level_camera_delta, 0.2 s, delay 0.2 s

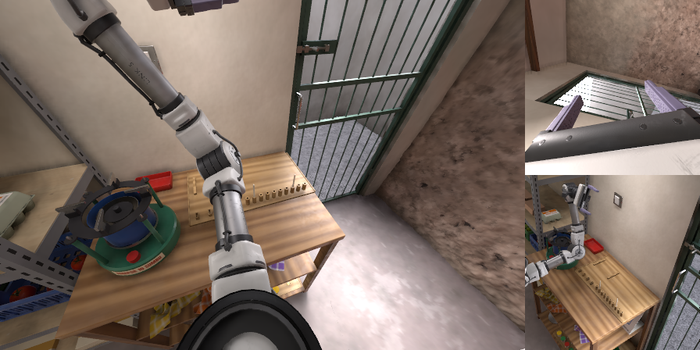R -61 -73 404, 94 -12 31, 23 90 -37, 110. Base. Camera 616, 0 68 73, 100 0 0

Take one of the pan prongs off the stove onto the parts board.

R445503502565482503500 B500500500
